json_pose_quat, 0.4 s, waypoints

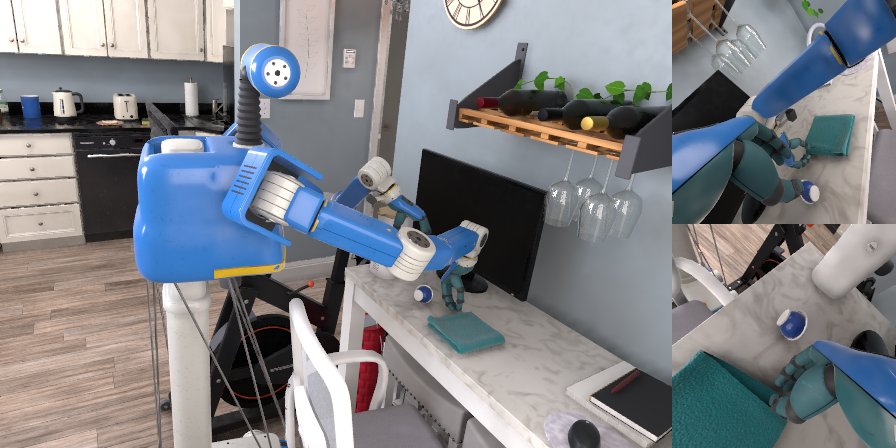R 641 -149 947, 5 -49 -87, -9 87 -49, 14, tips 16 36 122, 21 64 124, 4 65 124. L 499 -84 1133, 8 -4 -100, -89 45 -9, 33, tips 15 -23 124, 21 -70 125, 4 -71 125. Base. Camera -120 -1244 1654, 30 89 -35, 95 -30 6
{"right": {"position": [0.641, -0.149, 0.947], "rotation": [0.012, -0.049, 0.966, -0.253], "gripper": 0.014, "thumb": [0.016, 0.036, 0.122], "index": [0.021, 0.064, 0.124], "middle": [0.004, 0.065, 0.124]}, "left": {"position": [0.499, -0.084, 1.133], "rotation": [0.023, -0.525, 0.850, -0.038], "gripper": 0.033, "thumb": [0.015, -0.023, 0.124], "index": [0.021, -0.070, 0.125], "middle": [0.004, -0.071, 0.125]}, "base": [0.000, 0.000, 0.000]}

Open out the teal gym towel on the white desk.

{"right": {"position": [0.641, -0.151, 0.934], "rotation": [0.015, -0.050, 0.964, -0.259], "gripper": 0.023, "thumb": [0.016, 0.027, 0.124], "index": [0.021, 0.066, 0.125], "middle": [0.004, 0.066, 0.125]}, "left": {"gripper": 0.032}}
